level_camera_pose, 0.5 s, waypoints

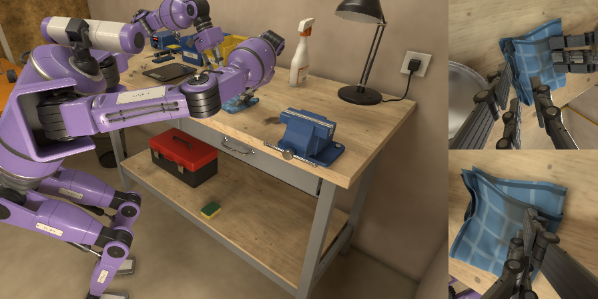R 71 472 1054, -32 91 28, 67 42 -61, 0. L -12 398 1145, 34 88 -31, 62 -47 -63, 20. Camera 1397, 0 55 84, 100 0 0
R518618514468591528567542439000 L497600536534588469562453437020

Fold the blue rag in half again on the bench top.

R518621514469591528567542439000
